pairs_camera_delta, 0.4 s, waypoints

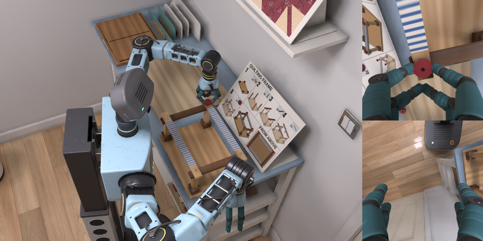R 157 283 1232, -2 65 76, -11 -76 64, 112, tips 19 -66 131, 19 66 131, -19 66 131, -19 -66 131. L 117 -99 1728, -2 65 76, -98 13 -13, 23, tips 19 19 130, 19 -19 130, -19 -5 125, -19 5 125. Base. Camera 2259, 1 -65 -76

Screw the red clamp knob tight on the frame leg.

R: position x=+0 y=+0 z=+0 | L: position x=+18 y=+5 z=-5 rotation rx=-0.9 ry=+39.9 rz=+46.5 grip=-15 thumb thumb_x=+0 thumb_y=-25 thumb_z=-12 index index_x=+0 index_y=+37 index_z=-21 middle middle_x=+0 middle_y=+20 middle_z=-13 ring ring_x=+0 ring_y=-20 ring_z=-13 | base forward=+0 left=+0 turn_left=+0.0
